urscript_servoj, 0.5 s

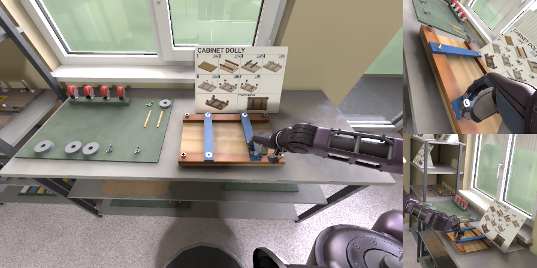R joints 68 89 -92 126 51 -40 39, 399 -300 64, 0 0 -100, 97 25 0, 20, tips 12 23 104, 19 55 105, 5 56 105, -8 34 55, -18 33 50. Torso joints 577. Base. Head -15 49. Camera 126 -23 555, 63 -17 -75, -26 -97 0
servoj([1.1886, 1.5474, -1.6032, 2.1980, 0.8968, -0.6898, 0.6857])
rq_move(191)
set_thumb([0.012, 0.023, 0.104])
set_index([0.019, 0.055, 0.105])
set_middle([0.005, 0.056, 0.105])
set_ring([-0.008, 0.034, 0.055])
set_little([-0.018, 0.033, 0.050])
set_torso([0.577])
set_base([0.000, 0.000, 0.0000])
set_head([-0.2614, 0.8539])

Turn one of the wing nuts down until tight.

servoj([1.1571, 1.4939, -1.5857, 2.2985, 0.6098, -0.9737, 1.2455])
rq_move(255)
set_thumb([0.015, 0.050, 0.093])
set_index([0.018, 0.042, 0.101])
set_middle([0.005, 0.043, 0.100])
set_ring([-0.008, 0.034, 0.053])
set_little([-0.017, 0.033, 0.048])
set_head([-0.2593, 0.8542])
